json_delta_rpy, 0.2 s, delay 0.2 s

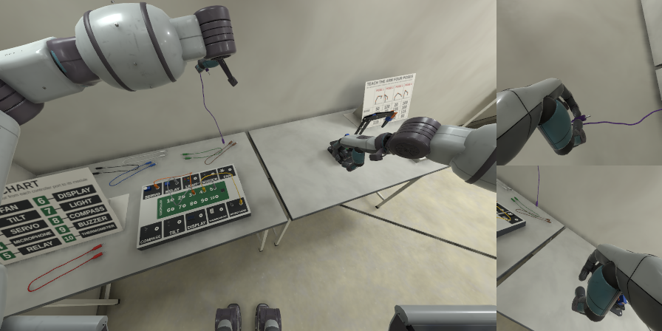R 562 -373 229, 0 0 -100, 94 34 0, 5, tips 24 40 133, 27 77 136, 9 54 93. L 788 161 505, 44 69 -58, -88 45 -14, 0, tips 24 -44 133, 28 -69 135, 9 -55 79. Base. Head 0 51. Camera 134 0 740, 63 0 -78, 0 -100 0

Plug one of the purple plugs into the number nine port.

{}
